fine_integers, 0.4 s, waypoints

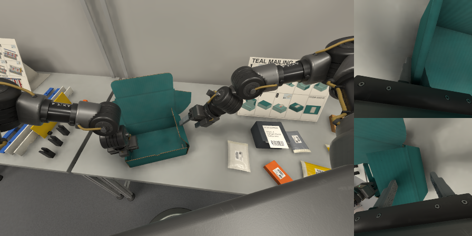R 475 -164 125, 27 48 -83, 0 -87 -50, 74. L 471 121 21, 24 0 -97, 0 -100 0, 9. Head -14 52. Camera 122 -18 650, 60 -15 -79, -24 -97 0
47456,-16389,12467,-25970,952,-3522,7393,47050,12078,2120,-31171,-16,-3847,904,-2461,9091

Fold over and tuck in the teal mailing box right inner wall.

47491,-12710,10939,-25953,969,-3513,7685,47169,12040,1966,-31148,-69,-4059,435,-2473,9088
